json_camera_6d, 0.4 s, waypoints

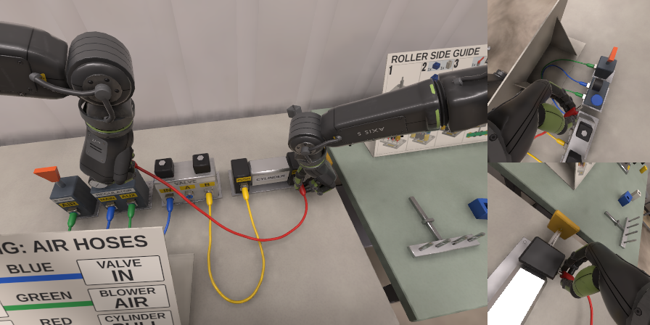R 157 63 640, -30 62 72, 94 7 33, 10, tips 14 34 124, 24 58 125, 6 59 125, -10 43 56, -22 42 51. L -230 -3 467, 0 11 99, 49 -87 10, 10, tips 15 -35 124, 23 -60 125, 8 -59 125, -10 -43 55, -22 -42 51. Base. Camera 602, 0 -61 -79
{"right": {"position": [0.157, 0.063, 0.640], "rotation": [-0.149, -0.781, 0.607, 0.942, 0.075, 0.328], "gripper": 0.010, "thumb": [0.014, 0.034, 0.124], "index": [0.024, 0.058, 0.125], "middle": [0.006, 0.059, 0.125], "ring": [-0.010, 0.043, 0.056], "little": [-0.022, 0.042, 0.051]}, "left": {"position": [-0.230, -0.003, 0.467], "rotation": [-0.870, -0.490, 0.054, 0.493, -0.865, 0.096], "gripper": 0.010, "thumb": [0.015, -0.035, 0.124], "index": [0.023, -0.060, 0.125], "middle": [0.008, -0.059, 0.125], "ring": [-0.010, -0.043, 0.055], "little": [-0.022, -0.042, 0.051]}, "base": [0.000, 0.000, 0.000]}

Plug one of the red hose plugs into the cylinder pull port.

{"right": {"position": [0.155, 0.055, 0.644], "rotation": [-0.160, -0.780, 0.606, 0.939, 0.068, 0.336], "gripper": 0.000, "thumb": [0.019, 0.060, 0.114], "index": [0.021, 0.043, 0.119], "middle": [0.005, 0.047, 0.119], "ring": [-0.010, 0.042, 0.056], "little": [-0.021, 0.041, 0.051]}, "left": {"position": [-0.230, -0.004, 0.467], "rotation": [-0.878, -0.477, 0.050, 0.480, -0.872, 0.097], "gripper": 0.000, "thumb": [0.017, -0.062, 0.112], "index": [0.021, -0.047, 0.120], "middle": [0.005, -0.043, 0.117], "ring": [-0.010, -0.044, 0.055], "little": [-0.022, -0.042, 0.051]}, "base": [0.000, 0.000, 0.000]}
